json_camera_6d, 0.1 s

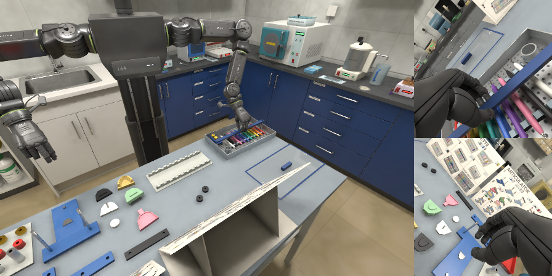R -475 55 605, 1 80 60, 75 40 -53, 13, tips 13 26 105, 20 52 106, 5 52 105, -8 34 55, -18 33 50. L 175 -44 1036, 7 77 63, -55 -50 67, 11, tips 13 -27 104, 20 -51 104, 5 -51 105, -9 -36 47, -18 -35 43. Base. Camera 647, 0 -80 -60
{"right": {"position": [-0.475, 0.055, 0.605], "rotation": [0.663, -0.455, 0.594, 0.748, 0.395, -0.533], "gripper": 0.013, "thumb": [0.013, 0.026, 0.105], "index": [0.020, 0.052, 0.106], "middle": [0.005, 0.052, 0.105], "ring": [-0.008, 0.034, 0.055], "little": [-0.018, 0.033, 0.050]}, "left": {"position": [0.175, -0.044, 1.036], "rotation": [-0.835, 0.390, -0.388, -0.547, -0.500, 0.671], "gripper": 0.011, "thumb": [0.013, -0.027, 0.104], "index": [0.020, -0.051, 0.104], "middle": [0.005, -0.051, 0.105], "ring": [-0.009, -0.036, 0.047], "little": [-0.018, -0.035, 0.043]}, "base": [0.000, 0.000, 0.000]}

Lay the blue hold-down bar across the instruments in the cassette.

{"right": {"position": [-0.475, 0.055, 0.605], "rotation": [0.664, -0.454, 0.594, 0.748, 0.395, -0.533], "gripper": 0.013, "thumb": [0.013, 0.026, 0.105], "index": [0.020, 0.052, 0.106], "middle": [0.005, 0.053, 0.106], "ring": [-0.008, 0.034, 0.056], "little": [-0.018, 0.033, 0.049]}, "left": {"position": [0.176, -0.042, 1.035], "rotation": [-0.835, 0.391, -0.388, -0.547, -0.501, 0.671], "gripper": 0.000, "thumb": [0.014, -0.044, 0.098], "index": [0.018, -0.042, 0.101], "middle": [0.005, -0.042, 0.101], "ring": [-0.009, -0.036, 0.047], "little": [-0.018, -0.035, 0.043]}, "base": [0.000, 0.000, 0.000]}
